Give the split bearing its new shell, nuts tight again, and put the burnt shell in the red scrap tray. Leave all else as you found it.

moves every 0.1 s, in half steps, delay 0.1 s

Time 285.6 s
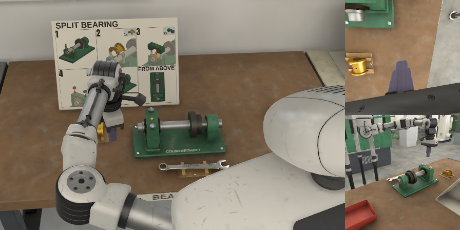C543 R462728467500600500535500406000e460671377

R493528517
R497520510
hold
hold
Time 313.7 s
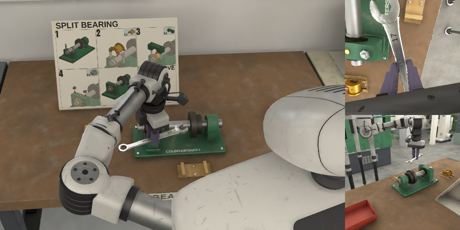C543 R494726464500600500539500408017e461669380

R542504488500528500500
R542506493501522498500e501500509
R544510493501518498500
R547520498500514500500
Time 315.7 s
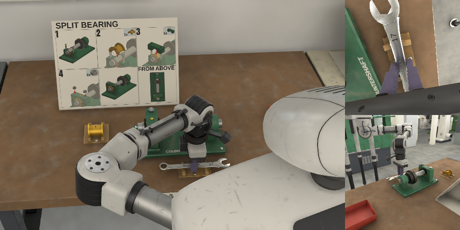C543 R522753464500600500509500400017e465682395

R500506500
R500506500
hold
hold
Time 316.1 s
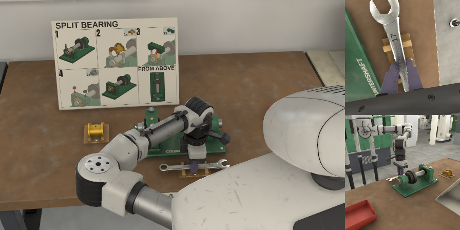C543 R522754464500600500509500400017e465682395

R500502500500500500515
R500502500500500500513
hold
hold
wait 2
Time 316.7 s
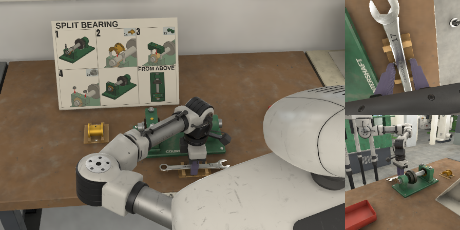C543 R522754464500600500509500400030e465682395

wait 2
R500488500
R500478500
R499472497
R498470499
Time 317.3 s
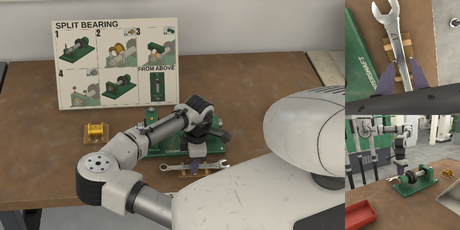C543 R522751463500600500509500400030e465681394

R491458503500508500500e499474496
R482446509500518500500
R475438513500526500500
R472438514500528500500
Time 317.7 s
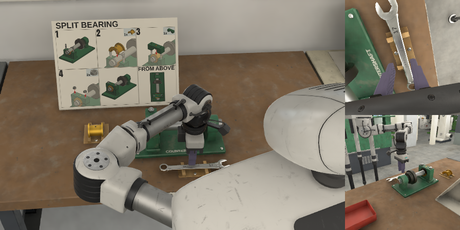C543 R519741465500600500499500400030e464676393

R469442519500530500500
R464448520500532500500e502476494
R459458523500534500500
R456468526500534500500
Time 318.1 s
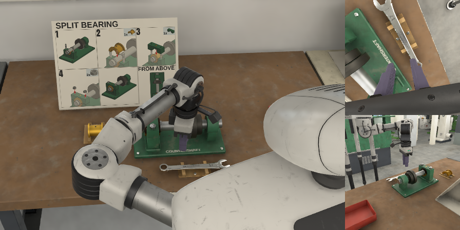C543 R512730469500600500477500403030e465672392

R452474531500536500500
R452480533500538500500
R449482534499538502500
R451484535499536502500e505494510
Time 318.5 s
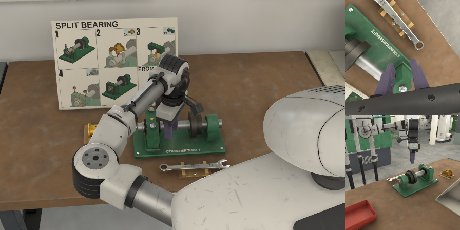C543 R504726474500600500455500410030e465672392

R456490532500532500500
R461496529500528500500
R469502524502522501500
R475506519502518501500
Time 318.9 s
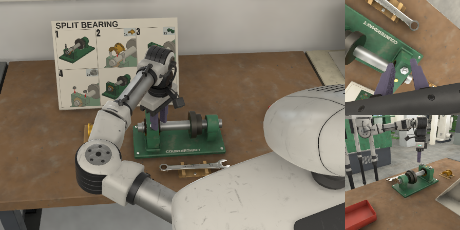C543 R494724481500600500436500423030e466672396

R481512515502514501500
R483516513500510500500
R491512508500506500500
hold
